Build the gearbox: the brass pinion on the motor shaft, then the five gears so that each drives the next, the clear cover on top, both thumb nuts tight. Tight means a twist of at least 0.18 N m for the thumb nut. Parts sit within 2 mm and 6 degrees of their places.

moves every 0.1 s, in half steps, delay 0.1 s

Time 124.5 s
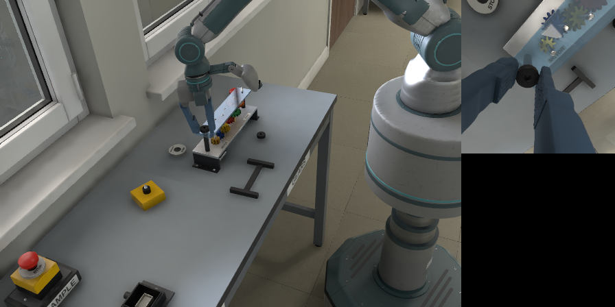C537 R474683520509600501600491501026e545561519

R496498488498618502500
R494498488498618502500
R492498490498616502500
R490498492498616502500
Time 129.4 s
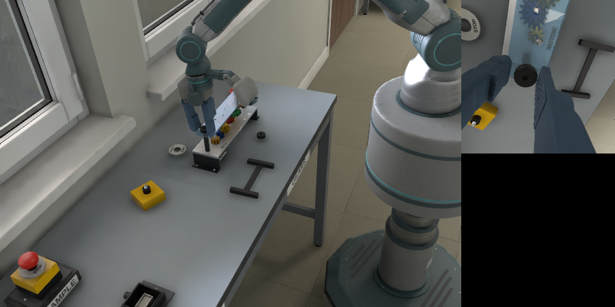C537 R475683518508600496592492462034e545560519

R502496518502380500500
R498498518502380500500
R496498514502380500500
R492496512502384500496
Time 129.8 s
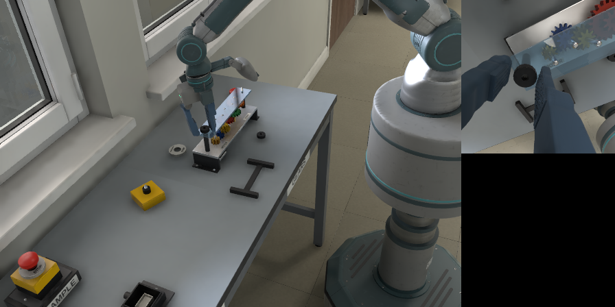C537 R474683522508600504588492547034e545560519

R490496508502398500500
R490496504502418500468
R496498500500454500500
R502496500500484502500
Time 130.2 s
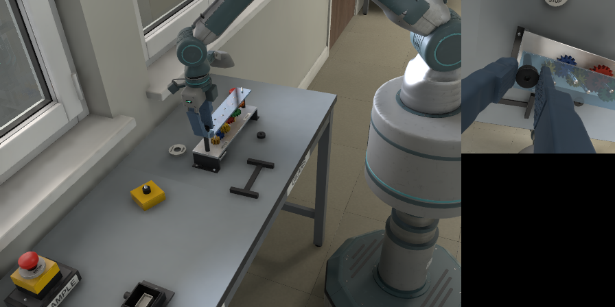C537 R472683523504600508543491590026e545560518

hold
hold
hold
R508496498500548500500
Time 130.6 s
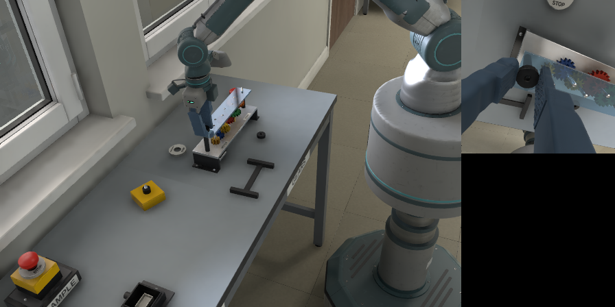C537 R472683523503600508536491593025e545560518

R512496494500596500500
R514496490498618500500
R512496488498618500500
R508496486498616500500
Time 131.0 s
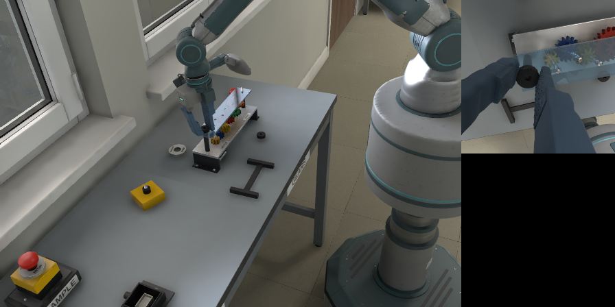C537 R474683521507600505585491551025e545560518

R506498486498616500500
R502498486498618502500
R500496486498618502500
R496498486498616502500
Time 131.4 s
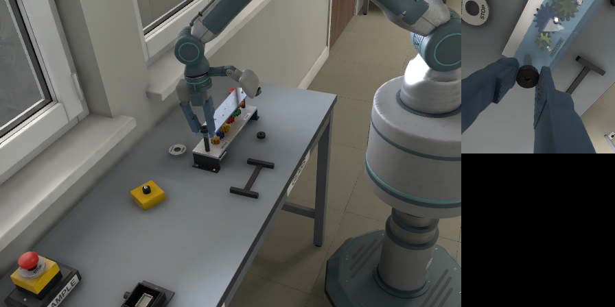C537 R474683519509600499598491480025e545561519

R494498488498616502500
R492496490498618502500
R490496492498618502500
R488496496498616502500
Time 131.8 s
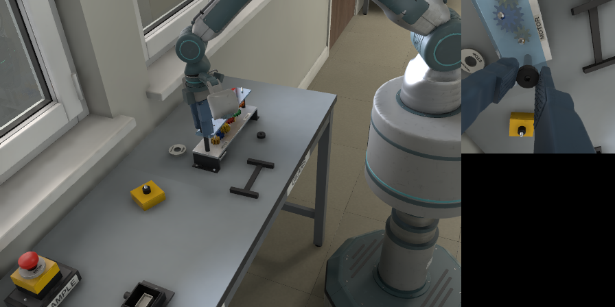C537 R472683517504600492539491408025e545560520

R488496498498616502500
R488496502498618502500
R488496504500618502500
R490496506500616502500
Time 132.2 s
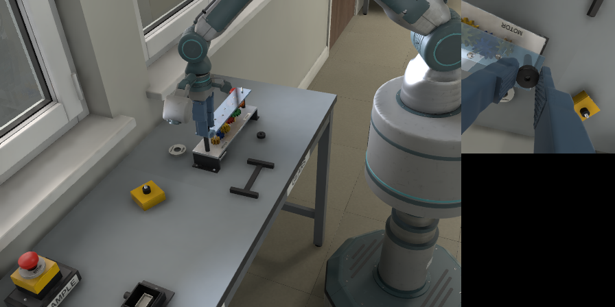C537 R469683517497600492456492410025e546559520

R492496510500616502500
R494496512500618502500
R496496512500618502500
R500496514500618502500
